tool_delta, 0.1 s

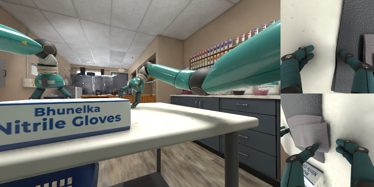R -78 47 490, -53 83 -20, 78 56 27, 46, tips 0 -32 146, 12 31 146, -12 31 146. L -379 57 413, -10 95 28, 94 0 34, 70, tips 0 44 145, 12 -42 147, -12 -43 147. Head -20 0. Camera 928, 0 -1 100, 100 0 0

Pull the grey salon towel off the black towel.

R500494512501498501506t500500500i500506501m500505501 L500499505501500500498t500498500i500500500m500501501
